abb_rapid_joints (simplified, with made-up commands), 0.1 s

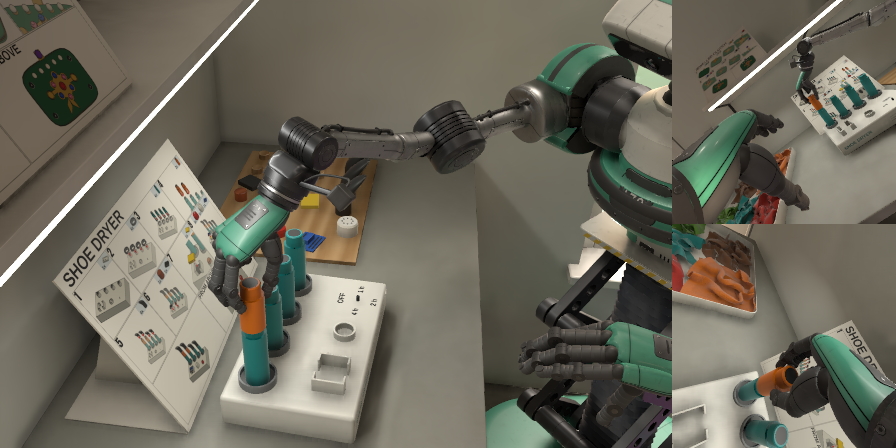R joints 94 2 -32 34 27 -74 12, 769 -115 213, 1 0 -100, 100 9 1, 28, tips 15 25 124, 24 68 125, 6 68 125, -10 42 56, -22 42 51. L joints 32 47 7 109 94 -63 -31, 553 245 251, 41 -46 -79, -52 59 -62, 96, tips 15 12 123, 21 -106 124, 4 -106 125, -13 -107 122, -28 -104 102. Torso joints 190. Base. Camera 1053 578 806, -43 -72 -54, -86 51 1
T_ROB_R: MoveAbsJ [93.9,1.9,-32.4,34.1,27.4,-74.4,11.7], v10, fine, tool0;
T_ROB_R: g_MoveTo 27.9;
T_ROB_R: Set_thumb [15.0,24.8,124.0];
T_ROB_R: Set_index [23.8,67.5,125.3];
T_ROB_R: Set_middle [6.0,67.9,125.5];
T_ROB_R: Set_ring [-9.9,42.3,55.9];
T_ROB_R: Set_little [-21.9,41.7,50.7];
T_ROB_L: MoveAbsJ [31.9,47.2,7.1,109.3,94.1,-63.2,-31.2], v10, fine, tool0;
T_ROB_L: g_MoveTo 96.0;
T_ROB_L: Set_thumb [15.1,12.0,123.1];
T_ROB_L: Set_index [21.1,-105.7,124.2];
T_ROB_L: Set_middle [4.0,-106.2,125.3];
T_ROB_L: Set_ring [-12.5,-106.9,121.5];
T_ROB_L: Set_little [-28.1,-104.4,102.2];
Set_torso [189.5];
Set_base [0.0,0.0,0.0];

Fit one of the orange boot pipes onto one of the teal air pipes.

T_ROB_R: MoveAbsJ [93.1,2.1,-32.5,35.0,27.3,-74.4,12.0], v40, fine, tool0;
T_ROB_R: g_MoveTo 13.2;
T_ROB_R: Set_thumb [16.9,48.6,116.7];
T_ROB_R: Set_index [21.8,54.0,121.4];
T_ROB_R: Set_middle [5.5,54.6,120.2];
T_ROB_R: Set_ring [-10.0,42.4,55.7];
T_ROB_R: Set_little [-21.5,41.7,50.6];
Set_base [-0.2,0.0,0.0];
